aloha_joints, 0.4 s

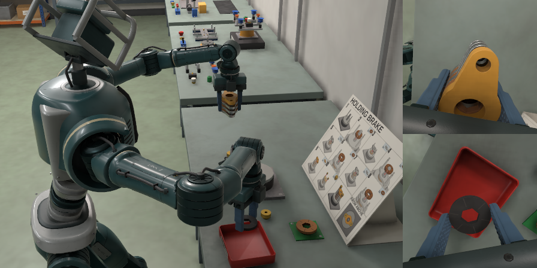R joints 105 65 -111 119 -88 80 -74, 389 -276 97, 0 0 -100, 80 60 0, 57. L joints 87 41 -75 78 85 -102 -66, 546 264 169, 1 0 -100, 98 -21 0, 58. Torso joints 399. Base. Camera -27 -1226 883, 27 85 -46, 95 -31 -1
[1.514, 0.723, -1.303, 1.369, 1.476, -1.784, -1.157, 0.52, 1.829, 1.135, -1.935, 2.083, -1.537, 1.401, -1.285, 0.51, 0.399, 0.000, 0.000, 0.000]

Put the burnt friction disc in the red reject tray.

[1.519, 0.723, -1.301, 1.370, 1.478, -1.789, -1.155, 0.43, 1.786, 1.122, -1.950, 2.068, -1.576, 1.365, -1.281, 0.42, 0.399, 0.000, 0.000, 0.000]
